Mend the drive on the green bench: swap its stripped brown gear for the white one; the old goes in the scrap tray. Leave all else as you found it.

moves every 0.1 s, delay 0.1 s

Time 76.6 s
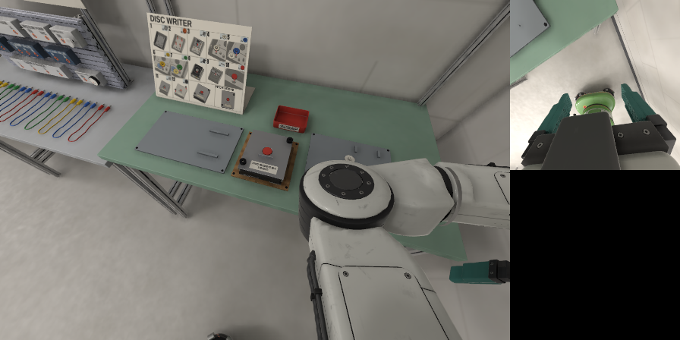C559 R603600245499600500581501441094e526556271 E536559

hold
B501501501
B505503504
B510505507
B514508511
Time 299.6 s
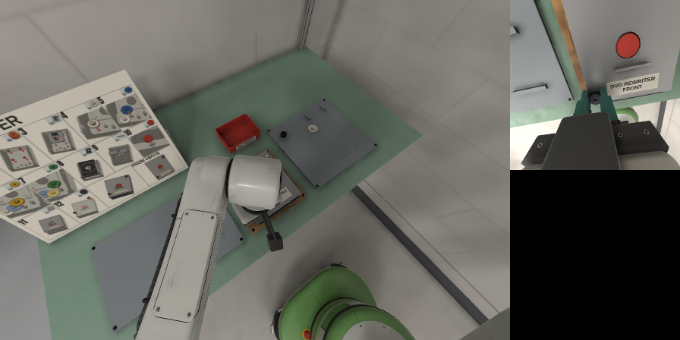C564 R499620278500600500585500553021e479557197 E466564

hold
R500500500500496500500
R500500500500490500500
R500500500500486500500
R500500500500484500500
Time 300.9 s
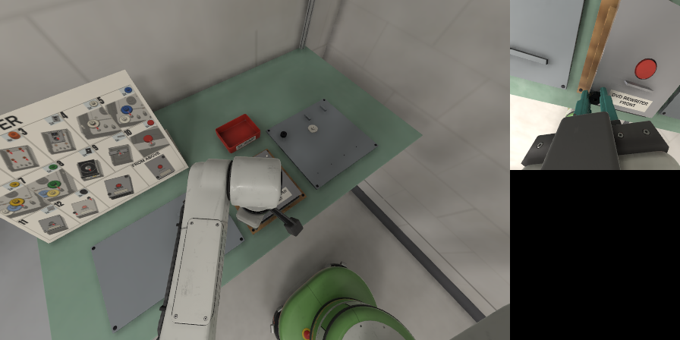C564 R499620278500600500544500590021e485566195 E466564

R501499500500484499500
R501499500500484500500
R500499500500484500500
R500499500500484500500
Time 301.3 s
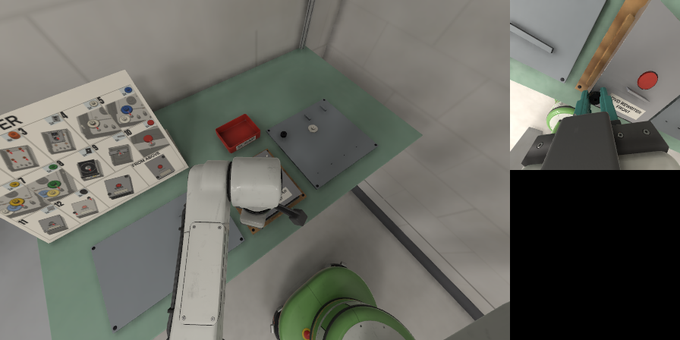C564 R499620278500600500522500598021e488570195 E466564

R500499500500484500500
R501499500500484499500
R501499500500488499500
R501499500500494500500
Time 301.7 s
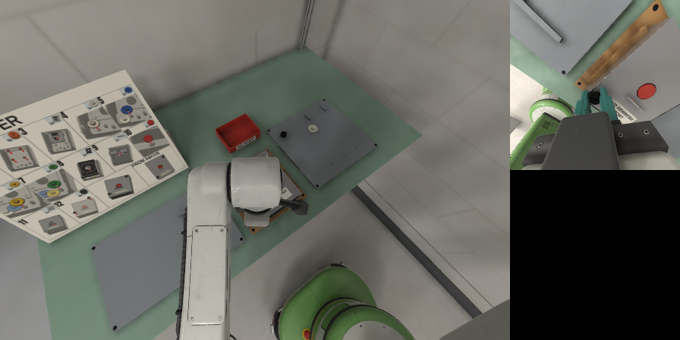C564 R499620278501600500499500600021e491574195 E466564

hold
hold
R500499500500497500500
R500499500500485500500
R501499500500471500500
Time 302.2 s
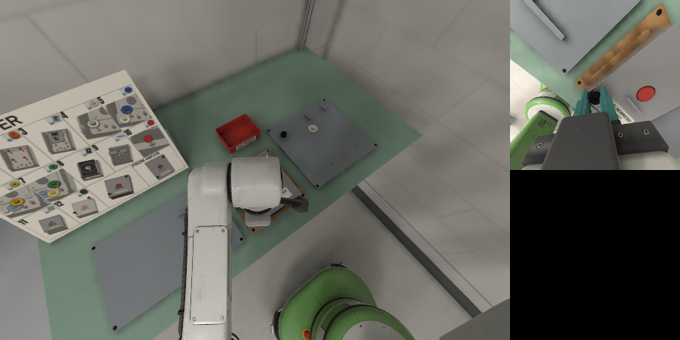C564 R499620278501600500495500600021e492576196 E466564

R501499500500464499500
R500499499500463499500
R500499499500462500500
R500499499500462500500
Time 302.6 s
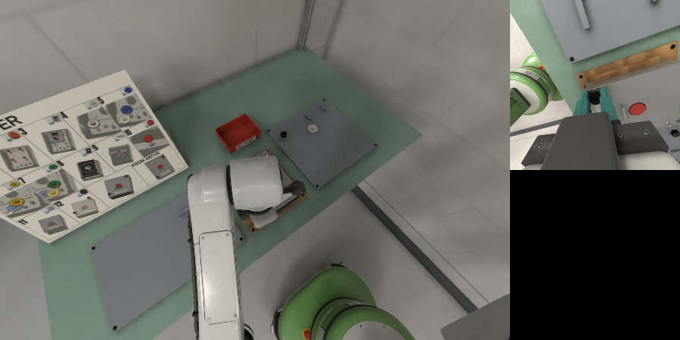C564 R499620278501600500451500587021e500584197 E466564

R500499500500463499500
R500499500500463499500
R500500500500465500500
R500500500500477500500
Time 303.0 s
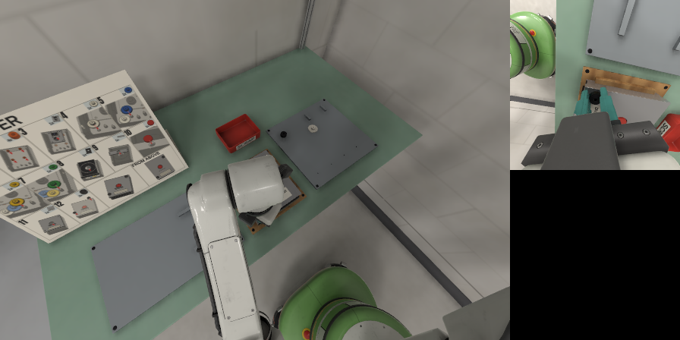C564 R499620277502600501413501549021e509592200 E466564

hold
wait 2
R500500500500500500500
R500499500
Re493494497
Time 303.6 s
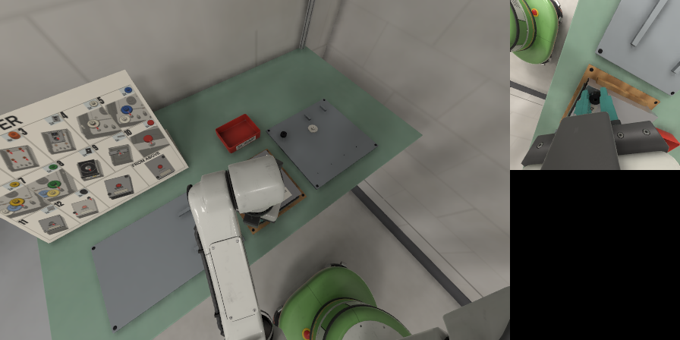C564 R499620277501600501405501530021e509593200 E466564

R500500500e500500500
Re500500500
hold
hold
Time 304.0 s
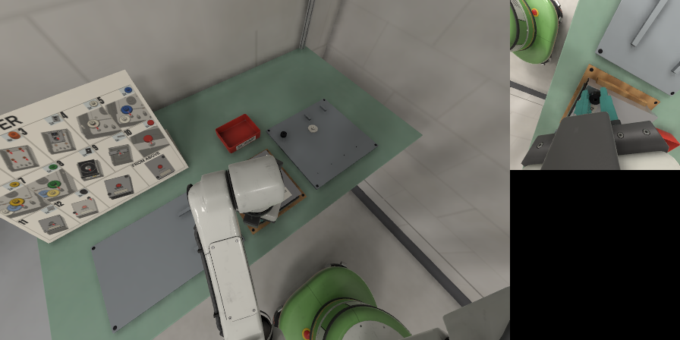C564 R499620277501600501405501530021e508592200 E466564

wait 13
R500500500500500500514
R500500500500500500512
hold
hold
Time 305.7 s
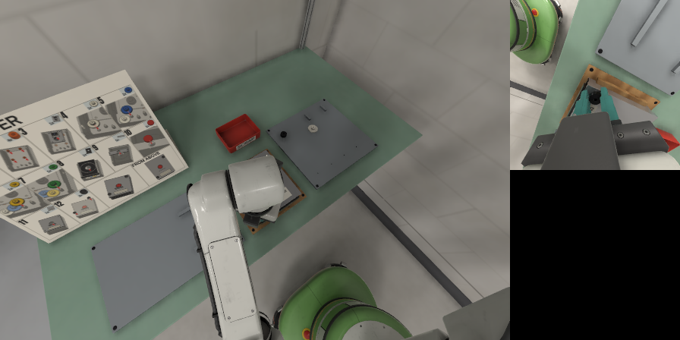C564 R499620277501600501405501530027e508592200 E466564

hold
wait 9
R500499500500505500500
R500499500500517500500
R500500500500527500500
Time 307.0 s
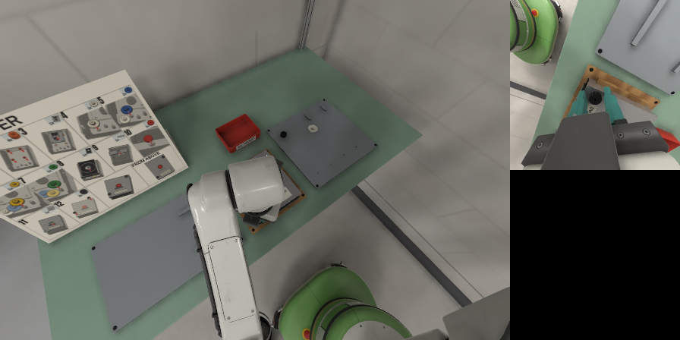C564 R499620277501600501406501533033e508592200 E466564

R501500500500531500500
R501500500501532500500
R501500500501532500500
R501500500500532501500
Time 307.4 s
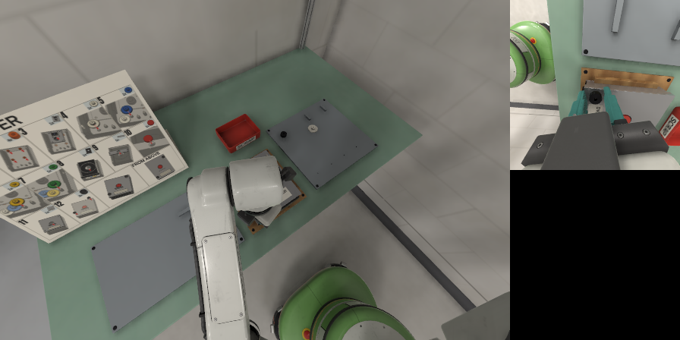C564 R499620278502600501427501569033e501585197 E466564

R501499500500532501500
R500499500500532500500
R500499500501527500500
R500500500500515500500
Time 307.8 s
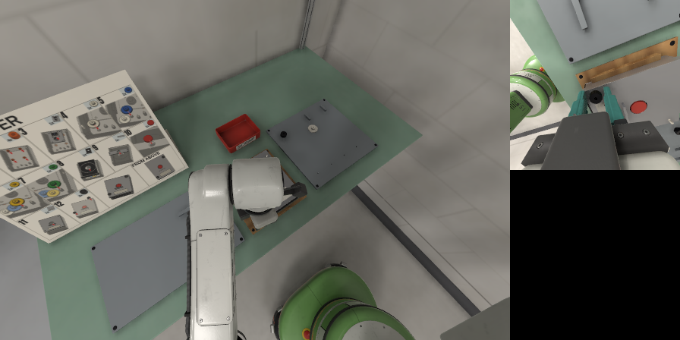C564 R499620278501600500466500594033e494577196 E466564

R501500500500505500500
R500500500
hold
hold
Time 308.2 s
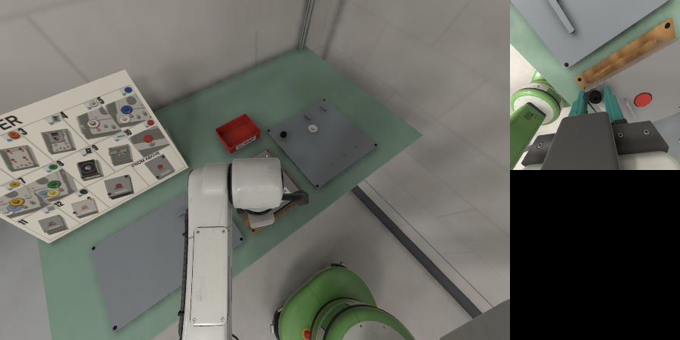C564 R499620278501600501479500598033e492575195 E466564

hold
hold
R500500500500500500496
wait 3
R500499500500500500496
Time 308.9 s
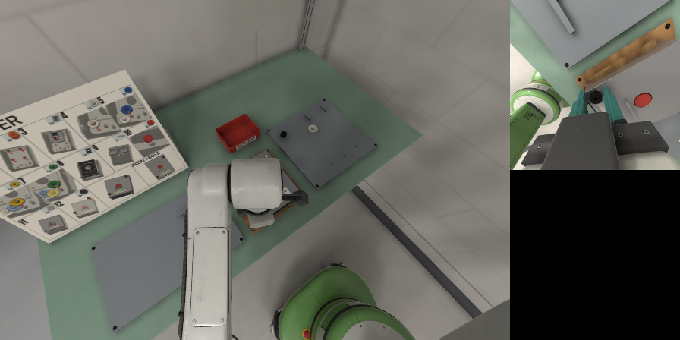C564 R499620278501600501479500598029e492575195 E466564

hold
R500500500500500500496
R500500500
R500500500500500500496
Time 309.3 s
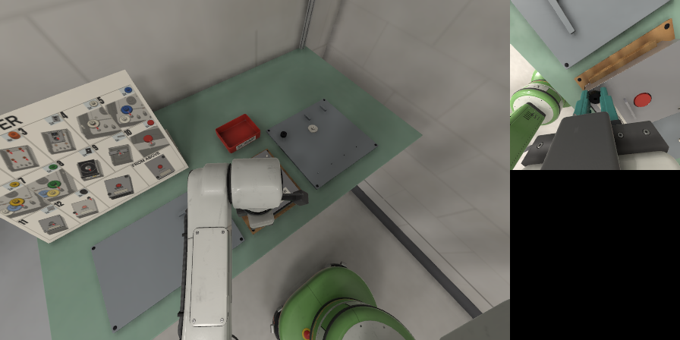C564 R499620278501600501479499598021e492575195 E466564

hold
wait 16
R500500500500495500500
R500500500500483500500
R500500500500473500500
